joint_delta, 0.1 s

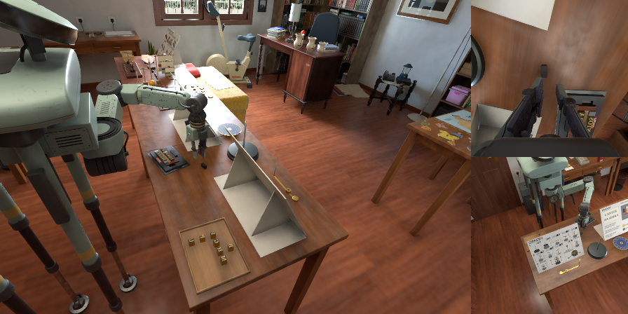R joints -87 98 83 127 -101 -91 33, 572 146 78, -1 0 -100, -96 -28 1, 23. Torso joints 618. Base. Camera 307 -720 746, 37 71 -60, 90 -42 6

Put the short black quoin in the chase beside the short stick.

R529496515492512512477500 B500500500
